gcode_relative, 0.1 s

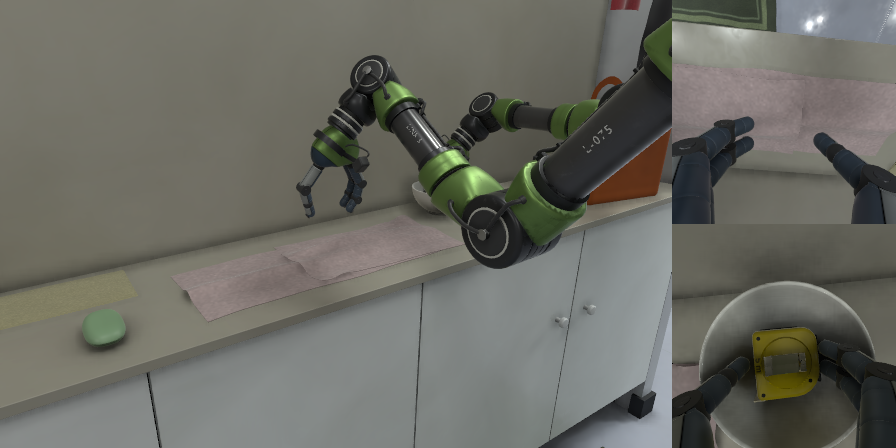R 829 -128 51, 34 0 -94, 0 -100 0, 72, tips 0 -45 145, 12 44 147, -12 44 147. L 661 309 142, 21 0 -98, 0 100 0, 62, tips 0 40 145, 12 -39 147, -12 -39 147. Camera -109 766 436, 80 -49 -35, -53 -85 -1

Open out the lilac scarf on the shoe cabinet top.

T1 G91 G1 X-5.3 Y-1.4 Z17.4 A-0.1 B-0.2 C0.0 S71.7
T2 G91 G1 X12.5 Y-2.5 Z-17.1 A-0.5 B-0.3 C0.0 S62.5
